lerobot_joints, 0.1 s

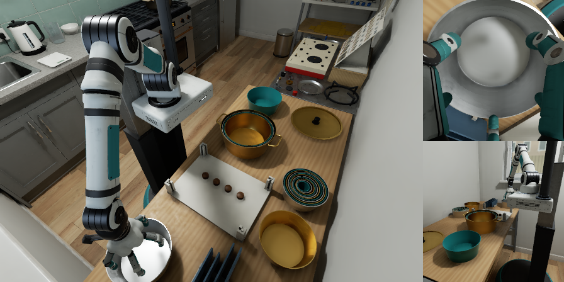R joints 57 40 97 0 43 -138, 371 -469 116, 0 0 -100, 16 99 0, 136, tips 0 -76 146, 72 -24 147, 44 61 146, -45 62 147, -72 -23 147. Torso joints 763. Base. Camera 706 -472 835, -43 52 -74, 79 61 -3
{"j1.pos": 56.6, "j2.pos": 39.8, "j3.pos": 96.9, "j4.pos": 0.2, "j5.pos": 43.2, "j6.pos": -137.8, "grip.pos": 86, "thumb_x.pos": 0.0, "thumb_y.pos": -75.9, "thumb_z.pos": 146.5, "index_x.pos": 72.2, "index_y.pos": -23.6, "index_z.pos": 146.7, "middle_x.pos": 44.5, "middle_y.pos": 61.0, "middle_z.pos": 146.5, "ring_x.pos": -44.7, "ring_y.pos": 61.7, "ring_z.pos": 146.8, "little_x.pos": -71.8, "little_y.pos": -23.5, "little_z.pos": 146.6, "t1.pos": 762.9, "forward.pos": 0.0, "left.pos": 0.0, "turn_left.pos": 0.0}

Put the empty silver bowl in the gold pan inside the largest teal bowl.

{"j1.pos": 56.5, "j2.pos": 40.2, "j3.pos": 96.9, "j4.pos": 0.2, "j5.pos": 42.8, "j6.pos": -137.6, "grip.pos": 86, "thumb_x.pos": 0.0, "thumb_y.pos": -75.8, "thumb_z.pos": 146.5, "index_x.pos": 72.1, "index_y.pos": -23.5, "index_z.pos": 145.9, "middle_x.pos": 44.7, "middle_y.pos": 61.3, "middle_z.pos": 146.4, "ring_x.pos": -44.9, "ring_y.pos": 62.6, "ring_z.pos": 147.1, "little_x.pos": -72.2, "little_y.pos": -23.9, "little_z.pos": 146.3, "t1.pos": 762.8, "forward.pos": -0.1, "left.pos": 0.0, "turn_left.pos": 0.0}
